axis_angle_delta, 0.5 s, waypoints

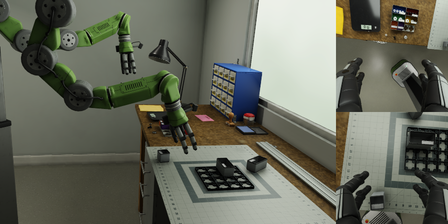R 408 -519 92, 26 -24 -94, -63 -77 2, 101, tips 19 -59 147, 18 59 147, -18 58 147, -18 -59 146. L 632 -30 292, 1 -18 -98, -65 -75 13, 126, tips 18 74 147, 18 -74 147, -18 -74 147, -18 74 147. Camera -587 -1089 528, 81 53 -26, 56 -83 5

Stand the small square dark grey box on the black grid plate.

right position: -1.6 7.7 -1.2; rotation: 0.60 0.67 0.44 7.3; gripper: 10.2; thumb: 0.0 -0.1 0.0; index: 0.0 0.0 0.0; middle: 0.0 0.0 0.0; ring: 0.0 -0.1 0.0
left position: 0.0 0.0 0.0; rotation: -0.73 -0.67 0.12 0.1
